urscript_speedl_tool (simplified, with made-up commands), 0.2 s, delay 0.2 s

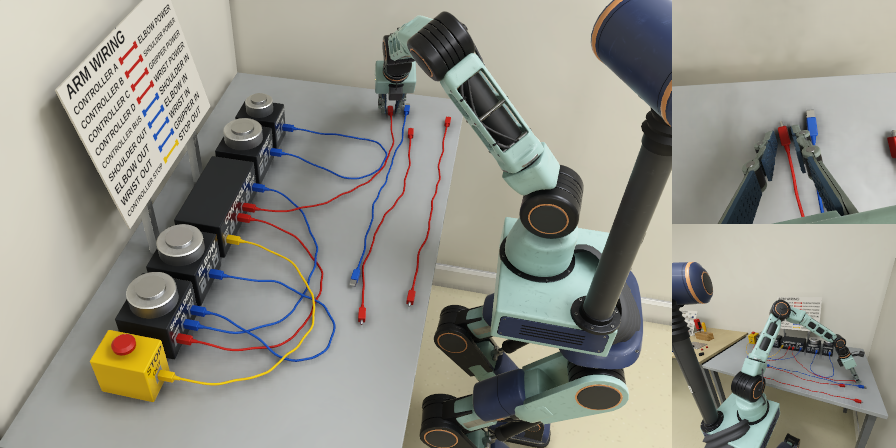R 139 1026 1542, 0 87 50, 100 -1 0, 25. Base. Camera 1055, 0 68 73, 100 0 0

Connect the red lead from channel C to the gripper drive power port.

speedl(in_tool([0.000, 0.000, 0.000, 0.00, 0.00, 0.00]), a=5)
rq_move(253)
set_base([0.000, 0.000, 0.00])
